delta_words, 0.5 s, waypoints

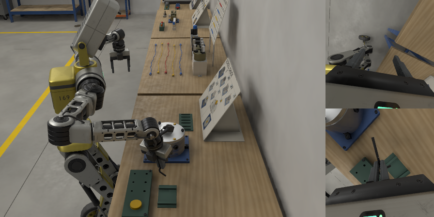R -24 815 1026, 16 95 25, 85 0 -53, 5. L -260 748 1821, 0 100 0, 98 0 17, 80. Base. Camera 912, -1 48 87, 100 2 0

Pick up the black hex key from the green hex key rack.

R right 3 up 31 away 76 tipaway 22 cw 21 tipleft 20 close 5 L left 1 tipaway 0 B500500500
